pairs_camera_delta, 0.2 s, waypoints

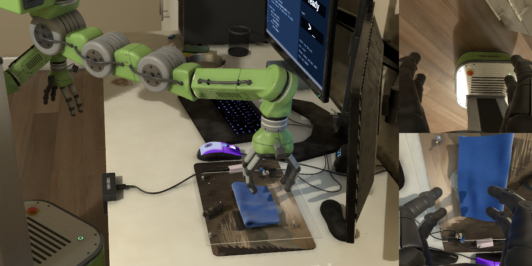R 168 122 1402, -2 90 43, -99 3 -11, 66, tips 18 -41 147, 18 40 147, -18 41 147, -18 -40 147. L -513 -104 2187, -2 87 50, 81 31 -50, 126, tips 18 74 147, 18 -74 147, -18 -74 147, -18 74 147. Camera 1605, 2 -87 -50

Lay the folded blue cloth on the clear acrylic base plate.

R: position x=+2 y=+6 z=+5 rotation rx=+0.2 ry=+0.0 rz=-0.3 grip=-15 thumb thumb_x=+0 thumb_y=+5 thumb_z=+0 index index_x=+0 index_y=-12 index_z=+0 middle middle_x=+0 middle_y=-12 middle_z=+0 ring ring_x=+0 ring_y=+12 ring_z=+0 | L: position x=+0 y=+0 z=+0 rotation rx=+0.0 ry=+0.0 rz=-0.1
